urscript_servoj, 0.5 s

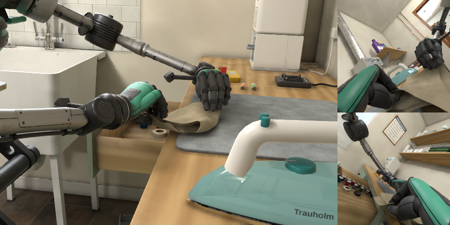R joints 62 45 -86 108 -152 -7 -149, 453 74 205, 27 68 -68, 25 64 73, 0, tips 13 35 125, 17 50 125, 4 50 126, -13 48 122, -27 48 110. L joints 62 42 -69 55 -12 69 71, 582 141 214, 15 -80 -59, -10 58 -81, 0, tips 14 -35 125, 19 -48 125, 4 -49 127, -12 -47 122, -28 -49 109. Torso joints 245. Camera 607 -720 471, -13 94 -31, 99 15 3
servoj([1.0739, 0.7869, -1.4961, 1.8781, -2.6594, -0.1266, -2.5996]) # right
rq_move(255) # right
set_thumb([0.013, 0.035, 0.125]) # right
set_index([0.017, 0.050, 0.125]) # right
set_middle([0.004, 0.050, 0.126]) # right
set_ring([-0.013, 0.048, 0.122]) # right
set_little([-0.027, 0.048, 0.110]) # right
servoj([1.0870, 0.7265, -1.1991, 0.9648, -0.2036, 1.2062, 1.2395]) # left
rq_move(255) # left
set_thumb([0.014, -0.035, 0.125]) # left
set_index([0.019, -0.048, 0.125]) # left
set_middle([0.004, -0.049, 0.127]) # left
set_ring([-0.012, -0.047, 0.122]) # left
set_little([-0.028, -0.049, 0.109]) # left
set_torso([0.245])

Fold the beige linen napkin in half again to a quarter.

set_thumb([0.017, 0.061, 0.116]) # right
set_index([0.019, 0.037, 0.120]) # right
set_middle([0.004, 0.043, 0.123]) # right
set_ring([-0.012, 0.047, 0.121]) # right
servoj([1.0766, 0.7470, -1.1964, 1.0006, -0.2003, 1.1932, 1.2392]) # left
set_thumb([0.017, -0.060, 0.116]) # left
set_index([0.019, -0.038, 0.120]) # left
set_middle([0.005, -0.041, 0.123]) # left
set_ring([-0.012, -0.048, 0.122]) # left
